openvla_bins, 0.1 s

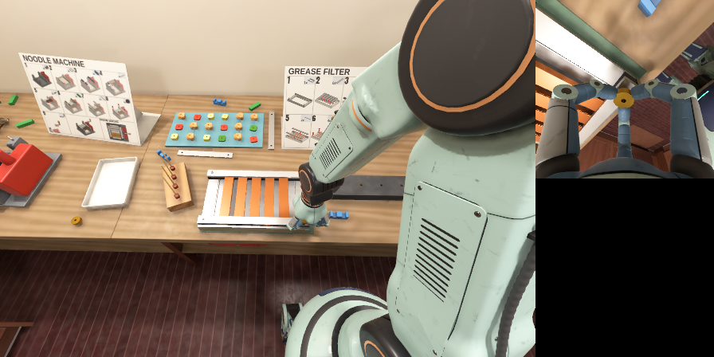R 113 130 683, 0 54 84, 10 83 -54, 21, tips 0 -20 132, 16 8 131, -16 8 131. Base. Head 0 57. Camera 696, 0 -54 -84

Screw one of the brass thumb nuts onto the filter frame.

128 128 130 129 130 131 12 128 128 128 128 128 128 128 128 128 128 128 128 128 128
